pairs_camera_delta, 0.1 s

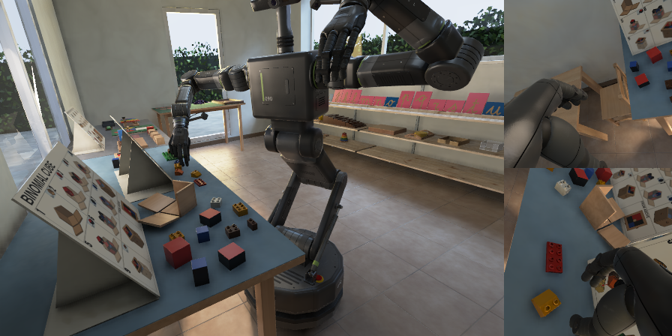R -276 -29 1092, 6 94 34, 4 34 -94, 47, tips 15 16 124, 24 78 125, 6 78 125, -10 41 66, -22 39 59. L 179 -204 572, 6 94 34, 62 -30 72, 96, tips 15 12 123, 21 -106 124, 4 -106 125, -13 -107 122, -28 -104 102. Base. Camera 1146, -6 -94 -34

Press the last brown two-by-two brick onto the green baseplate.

R: position x=+29 y=+17 z=-57 rotation rx=-0.6 ry=-5.6 rz=-2.0 grip=-1 thumb thumb_x=+0 thumb_y=+0 thumb_z=+0 index index_x=+0 index_y=+0 index_z=+0 middle middle_x=+0 middle_y=+0 middle_z=+0 ring ring_x=+0 ring_y=+0 ring_z=+0 little little_x=+0 little_y=+0 little_z=+0 | L: position x=+0 y=+0 z=+0 | base forward=+0 left=+0 turn_left=+0.0
